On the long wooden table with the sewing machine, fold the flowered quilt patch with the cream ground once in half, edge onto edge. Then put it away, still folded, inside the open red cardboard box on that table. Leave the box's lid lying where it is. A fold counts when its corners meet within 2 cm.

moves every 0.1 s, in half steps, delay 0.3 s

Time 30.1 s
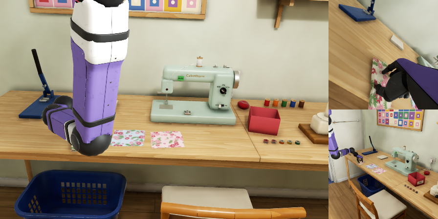C524 R415647495499600497512503599007t520537621i521589623m505529574r492526568l482529565e457586402

hold
hold
hold
R502508496499502498500
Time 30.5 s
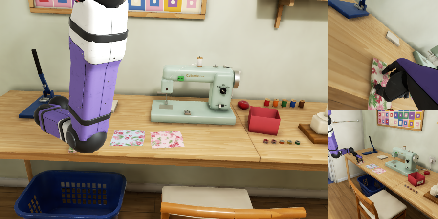C524 R415647494498600497522503598007t520537621i521588623m505529574r492526568l482529565e454586404

hold
hold
R502508496497500500500
hold
hold
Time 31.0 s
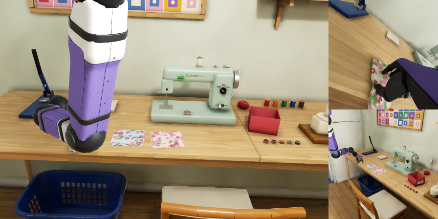C524 R415647494499600498522502597007t520537621i521588623m505529574r492526568l482529565e453585404

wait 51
R502502493
R502494490
R504478489
R502466490503498500500
